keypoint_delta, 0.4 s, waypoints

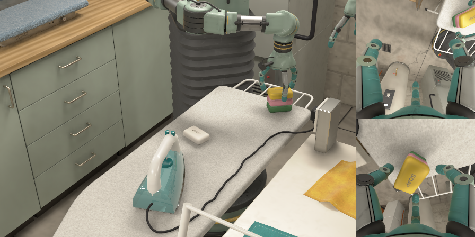R 315 848 1560, 0 100 0, -8 0 100, 97, tips 0 -59 146, 48 28 147, -48 28 147. L 547 676 1555, 0 100 0, -99 0 -17, 142, tips 0 82 147, 71 -41 147, -71 -41 147. Camera 1799, -2 52 85, 100 4 0

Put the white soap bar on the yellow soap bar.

R497487498500501496500501505t500500500i503502500m497501500 L500500500
